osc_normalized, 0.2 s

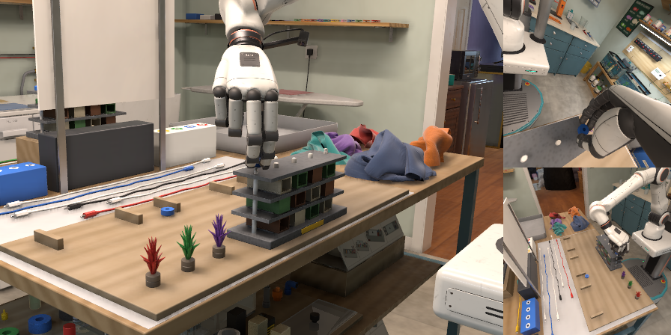R 519 175 1021, 1 0 -100, -67 74 0, 18, tips 22 44 177, 34 85 178, 9 82 178, -14 61 80, -31 59 73. Base. Camera -74 975 1233, 59 -78 -23, -79 -61 3

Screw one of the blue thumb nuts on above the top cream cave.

[-0.003, -0.002, -0.030, 0.000, 0.000, 0.000, 0.96, 0.000, 0.000, 0.000, 0.000, 0.000, 0.000, 0.000, 0.000, 0.000, 0.000, 0.000, 0.000, 0.000, 0.000, 0.000, 0.000, 0.000, 0.000]
